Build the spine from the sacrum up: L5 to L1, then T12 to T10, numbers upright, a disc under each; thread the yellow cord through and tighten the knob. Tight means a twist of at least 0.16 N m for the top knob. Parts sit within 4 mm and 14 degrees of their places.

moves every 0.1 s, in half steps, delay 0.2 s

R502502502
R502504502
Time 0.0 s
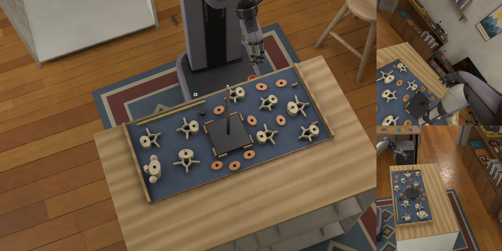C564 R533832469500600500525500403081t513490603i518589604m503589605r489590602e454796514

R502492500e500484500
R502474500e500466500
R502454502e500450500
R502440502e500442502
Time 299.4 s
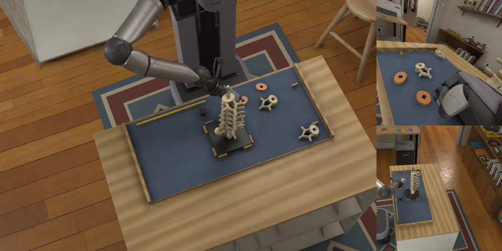C564 R521910467532590530569500428000t518537567i515539604m505537562r492534555e428832471

hold
Ri500501500
Rt500500507i499508502
Rt498493525i497524504
Rt496472536i498539502
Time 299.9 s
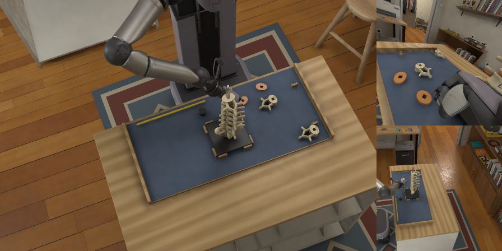C564 R521910467533589531569500427000t518537567i515540605m505537562r492534555e427833471

Rt495457529i499540497
Rt497460514
Rt499474500
hold
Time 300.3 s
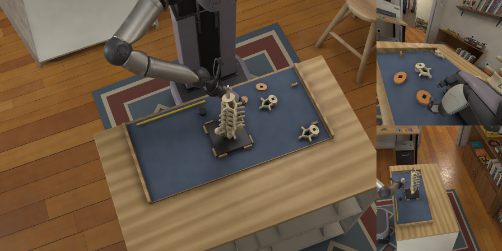C564 R521910467533589531569500427028t514516603i512575607m505537562r492534555e427833471

hold
R508514504502490500500t499502501i500499500
R514526506502482500500t500508500i500493497
R518538509502476500500t500513496i500489491
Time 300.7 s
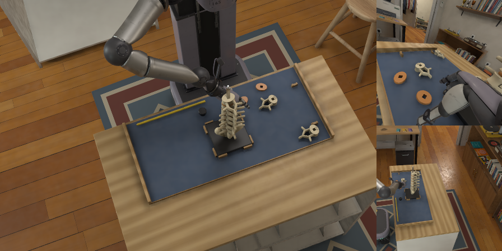C564 R521910467533589531569500427058t513490603i512585605m505537562r492534555e427833472

R520544511500476500500t500514489i500491489
R518546515500482500500t500512487i501491488
R515546517500488500500t500510490i500492493
R513538516t500505499i501494498m500500499r500500499
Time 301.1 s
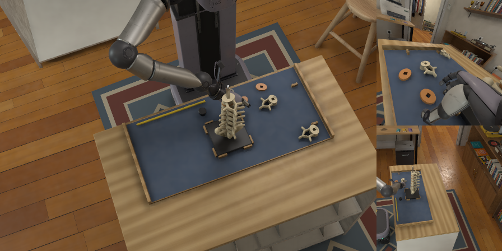C564 R523915468529589535576500435039t513503600i513573598m505537562r492534555e432833468

R512530514t500499500i500500499m501500500r500499500
R508522510t500502499i500499500r500500501
Rr500500501
R502510504t500503498
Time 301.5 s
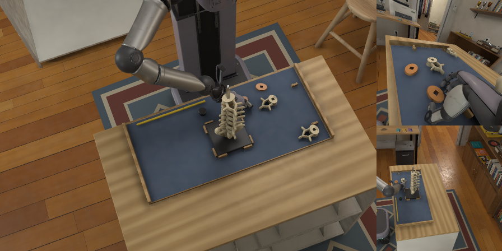C564 R525921470528589536579500439028t513511593i513566592m505537562r492534555e435838467

Rt500502499m499500500
hold
hold
R500504504t501507500i501492500
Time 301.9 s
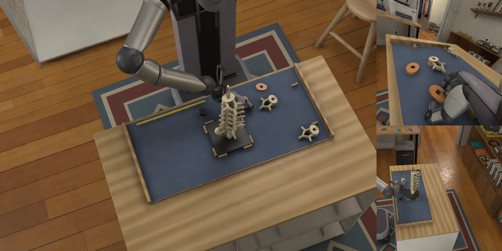C564 R526922470528589536579500439025t513513590i513565591m506537562r492534556e436839467

R500504506t501509500i501496499r500500499
Rt501512498i502487496m500500498r500500498
Rt501519493i503481491m500500497r500500497
Rt502520492i504480490
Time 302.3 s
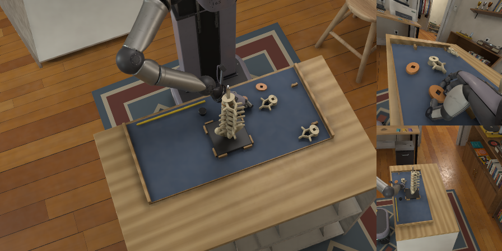C564 R525922471528589536579500439017t514519590i514561591m505537562r492534556e436839467

Rt501517494i503483493m500500497r500500498
R500496500r500500498
R496486498t502519491i504482491m501500497r500500498
R484466497500502498500t502518491r500500498
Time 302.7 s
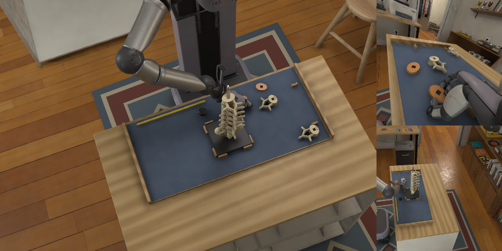C564 R525922471528589536579500439015t514521591i514559591m505537559r492534553e436839467

R466444495500504496500t502513494i502486494m500500497r500500498
R432422492500508486500t502508497i496490496r500500498
R404410487501512474500m500500498r500501498
R386406486501514456500t503511495i499489495m500500498r500501498
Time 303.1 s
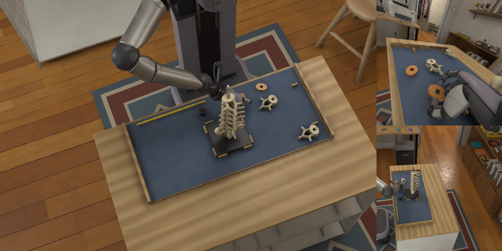C564 R522916470529589536579499438014t513521591i519559591m505537555r492534550e433835468

R382410484504516440500t502514494i501487494m500501498
R382416484506516426500t502516493i502485493r500501499
R385424482509516422500t502518492i503484492r500501499e412554675
R383424474510516428500t502520491i503482491e439566664
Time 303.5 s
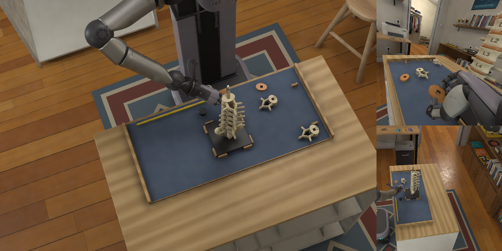C564 R505901467552579533571482432015t515520591i514559591m505537553r492535548e413827485

R381420462512516444500t502520490i504481490r500501499e461558645
R386414446513516476500t502523489i504479489e476530617
R390408432514518510500
R407412417513518542500
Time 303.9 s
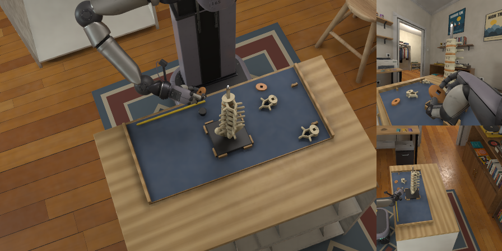C564 R487887462580553530554462425015t515521591i514558591m505538553r492536547e401835511

R423416407510518564500
R443418398506518574500t503521489i502481490
R461416393504518574500
R490402390502520566500t502520490i502482491
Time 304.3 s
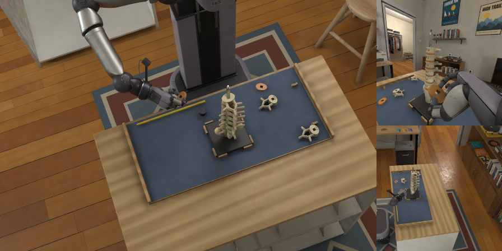C564 R472873449569567527553478418015t514521591i516558591m505538553r492536547e399832520

R522388393500520554500
R563380414499518536500t501519491i503483492
R596380439497514520500
R625390470
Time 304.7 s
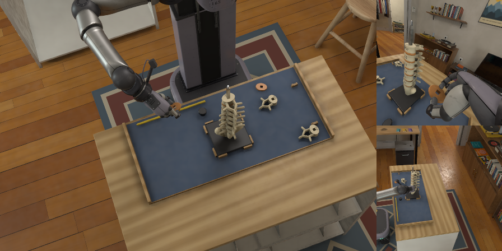C564 R470858432544587523550498413014t515521591i514558591m505538553r492536547e401826508

R640402493t501514494i502487495
R640416509t501511495i502490496
R630426516t501513494i502488495
R607442523t501514493i502487494
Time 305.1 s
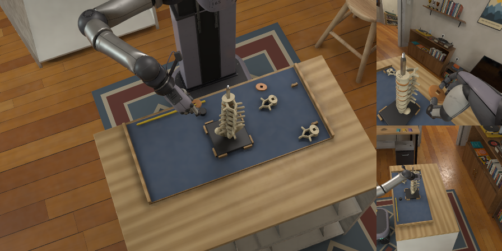C564 R488841427540589521546500411015t515521591i514558591m505538553r492536547e408823492

R585456527t501516492i503485493
R557474526t501518491i503483492
R535486519t501516492i503485493
R518496513t501512495i502489496
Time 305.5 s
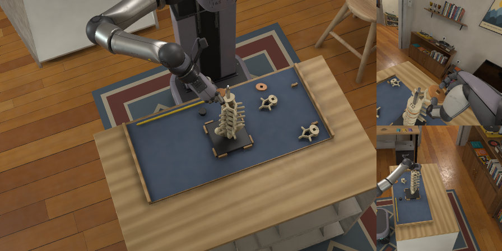C564 R505831430540589521546500411015t515521591i514558591m505538553r492536547e416818481

Rt500508496i501492497m500500499
hold
hold
hold
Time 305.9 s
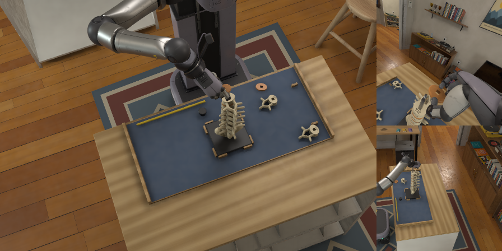C564 R508830432540589520546500411015t515521591i514558592m505538552r492536547e418817480

R504502504500502502500
R506502508496504504500
R510502512494504506500
R510500514492506508500t500509497i501491497m500500501
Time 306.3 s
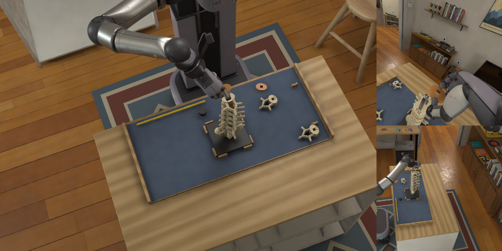C564 R508830432540589520545500411015t515521590i514558592m505538552r492536547e418817480

R511500516492506508500
R511500516490506508500
R511502516490506508500
R509502516490506508500
